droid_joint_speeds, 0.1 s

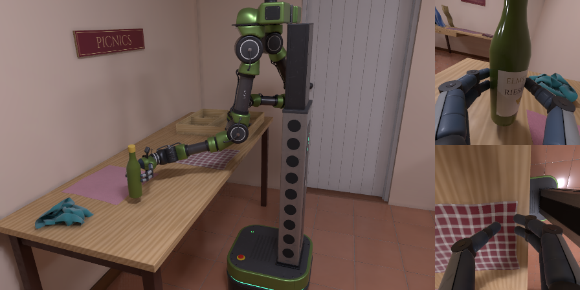R joints -40 -38 137 -27 -69 -136, 262 -129 102, 0 0 -100, -100 1 0, 21, tips 0 -20 145, 12 18 146, -12 18 147. L joints 21 2 76 -105 -35 -153, 489 582 128, -7 99 -11, 99 8 9, 52, tips 0 35 145, 12 -35 146, -12 -35 146. Torso joints 708. Base. Camera -307 1659 726, 33 -88 -34, -94 -34 -3

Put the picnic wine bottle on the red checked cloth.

[0.00, 0.00, 0.00, 0.00, 0.00, 0.00, 0.84, 0.000, 0.000, 0.000, 0.000, 0.000, 0.000, 0.000, 0.000, 0.000, -0.26, -0.11, 0.30, 0.37, -0.23, -0.05, 0.70, 0.000, 0.000, 0.000, 0.000, 0.000, 0.000, 0.000, 0.000, 0.000, 0.000, 0.000, 0.000, 0.00]
